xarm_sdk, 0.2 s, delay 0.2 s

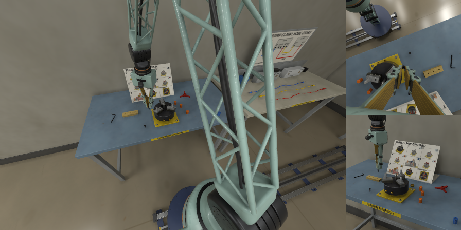R 672 198 199, 0 3 -100, 47 88 2, 11. Camera 56 190 745, 65 -17 -74, -26 -97 0
arm.set_servo_cartesian([671.6, 198.1, 199.2, 178.7, -0.7, 151.7])
arm.set_gripper_position(51)

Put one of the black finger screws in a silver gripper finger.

arm.set_servo_cartesian([693.1, 130.6, 208.3, 179.4, 0.0, 165.4])
arm.set_gripper_position(0)
